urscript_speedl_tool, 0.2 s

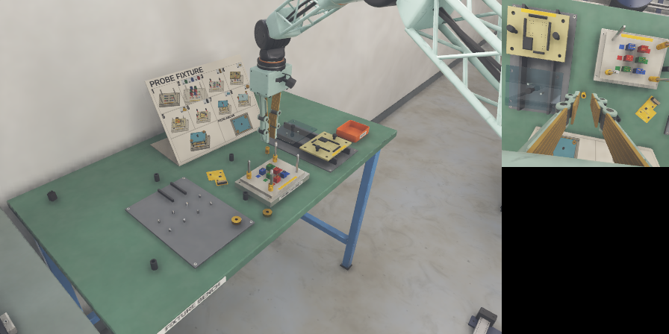R 68 623 1097, 0 100 -1, -67 -1 -74, 29. Base. Camera 710, 1 57 82, 100 -1 0

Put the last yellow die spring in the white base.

speedl(in_tool([-0.017, -0.015, 0.060, 0.00, 0.00, 0.00]), a=5)
rq_move(213)
set_base([0.000, 0.000, 0.00])
